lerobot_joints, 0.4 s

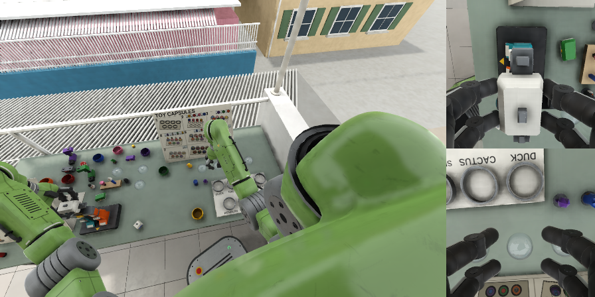R joints 7 -23 60 72 127 139 55, 444 -241 139, 0 0 -100, 43 90 0, 41, tips 18 -29 147, 18 28 146, -18 29 147, -18 -29 147. L joints 19 15 46 51 120 149 -103, 559 358 218, -1 -1 -100, 92 -40 0, 35, tips 19 25 146, 18 -27 146, -18 -26 146, -18 25 146. Torso joints 831. Base. Camera 94 -39 847, 48 -32 -82, -55 -84 0
{"right_j1.pos": 6.8, "right_j2.pos": -22.9, "right_j3.pos": 59.6, "right_j4.pos": 71.7, "right_j5.pos": 126.6, "right_j6.pos": 139.2, "right_j7.pos": 55.4, "right_grip.pos": 33, "right_thumb_x.pos": 18.1, "right_thumb_y.pos": -28.6, "right_thumb_z.pos": 146.9, "right_index_x.pos": 18.4, "right_index_y.pos": 28.5, "right_index_z.pos": 146.5, "right_middle_x.pos": -18.4, "right_middle_y.pos": 28.6, "right_middle_z.pos": 146.9, "right_ring_x.pos": -18.4, "right_ring_y.pos": -29.1, "right_ring_z.pos": 147.0, "left_j1.pos": 18.6, "left_j2.pos": 15.1, "left_j3.pos": 46.5, "left_j4.pos": 51.1, "left_j5.pos": 119.5, "left_j6.pos": 148.7, "left_j7.pos": -102.9, "left_grip.pos": 28, "left_thumb_x.pos": 18.8, "left_thumb_y.pos": 24.7, "left_thumb_z.pos": 145.9, "left_index_x.pos": 18.4, "left_index_y.pos": -26.5, "left_index_z.pos": 146.0, "left_middle_x.pos": -18.4, "left_middle_y.pos": -25.8, "left_middle_z.pos": 145.8, "left_ring_x.pos": -18.4, "left_ring_y.pos": 25.5, "left_ring_z.pos": 145.7, "t1.pos": 831.2, "forward.pos": 0.0, "left.pos": 0.0, "turn_left.pos": 0.0}

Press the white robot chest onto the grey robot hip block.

{"right_j1.pos": 6.7, "right_j2.pos": -22.6, "right_j3.pos": 59.5, "right_j4.pos": 71.5, "right_j5.pos": 126.5, "right_j6.pos": 139.2, "right_j7.pos": 55.6, "right_grip.pos": 33, "right_thumb_x.pos": 18.1, "right_thumb_y.pos": -28.6, "right_thumb_z.pos": 146.9, "right_index_x.pos": 18.4, "right_index_y.pos": 28.5, "right_index_z.pos": 146.4, "right_middle_x.pos": -18.4, "right_middle_y.pos": 28.5, "right_middle_z.pos": 147.0, "right_ring_x.pos": -18.4, "right_ring_y.pos": -28.5, "right_ring_z.pos": 146.5, "left_j1.pos": 18.7, "left_j2.pos": 16.0, "left_j3.pos": 42.0, "left_j4.pos": 52.8, "left_j5.pos": 122.9, "left_j6.pos": 144.6, "left_j7.pos": -99.8, "left_grip.pos": 16, "left_thumb_x.pos": 18.7, "left_thumb_y.pos": -2.6, "left_thumb_z.pos": 133.9, "left_index_x.pos": 18.4, "left_index_y.pos": 13.3, "left_index_z.pos": 126.9, "left_middle_x.pos": -18.4, "left_middle_y.pos": 13.0, "left_middle_z.pos": 127.5, "left_ring_x.pos": -18.4, "left_ring_y.pos": -12.5, "left_ring_z.pos": 127.3, "t1.pos": 831.1, "forward.pos": -0.2, "left.pos": 0.0, "turn_left.pos": 0.0}
